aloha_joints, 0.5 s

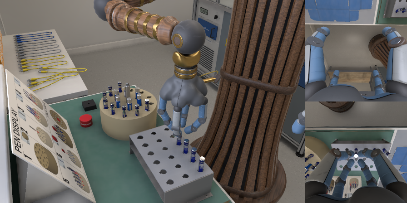R joints 37 78 -90 108 79 -94 60, 633 -99 966, -1 0 -100, 98 18 -1, 23, tips 0 -21 179, 21 0 179, 0 21 179, -21 0 179. L joints 53 101 -87 98 102 -91 148, 701 294 1149, 0 0 -100, 20 -98 0, 195, tips 0 110 179, 110 0 179, 0 -110 179, -110 0 179. Torso joints 349. Camera 1229 142 1482, -72 -41 -56, -50 87 1
[0.918, 1.769, -1.516, 1.717, 1.772, -1.589, 2.580, 1.00, 0.000, 0.110, 0.179, 0.110, 0.000, 0.179, 0.000, -0.110, 0.179, -0.110, 0.000, 0.179, 0.653, 1.366, -1.577, 1.889, 1.377, -1.632, 1.047, 0.12, 0.000, -0.021, 0.179, 0.021, 0.000, 0.179, 0.000, 0.021, 0.179, -0.021, 0.000, 0.179, 0.349]

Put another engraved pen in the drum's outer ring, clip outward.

[0.918, 1.768, -1.517, 1.716, 1.772, -1.589, 2.579, 1.00, 0.000, 0.110, 0.179, 0.110, 0.000, 0.179, 0.000, -0.110, 0.179, -0.110, 0.000, 0.179, 0.661, 1.327, -1.614, 1.879, 1.324, -1.602, 1.032, 0.12, 0.000, -0.021, 0.179, 0.021, 0.000, 0.179, 0.000, 0.021, 0.179, -0.021, 0.000, 0.178, 0.349]
